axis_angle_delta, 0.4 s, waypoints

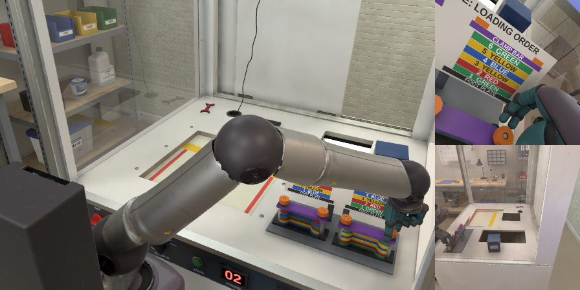R 455 -472 87, -1 -1 -100, 98 -18 -1, 31, tips 15 24 124, 24 70 125, 6 70 125, -9 40 66, -21 39 59. Base. Camera -337 -417 693, 78 40 -49, 46 -89 1

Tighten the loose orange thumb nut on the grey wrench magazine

position: -0.1 -0.1 0.2; rotation: 0.10 -0.17 0.98 5.1; gripper: 3.0; thumb: 0.0 0.0 0.0; index: 0.0 0.0 0.0; middle: 0.0 0.0 0.0; ring: 0.0 0.0 0.0; little: 0.0 0.0 0.0
base: 0.0 0.0 0.0
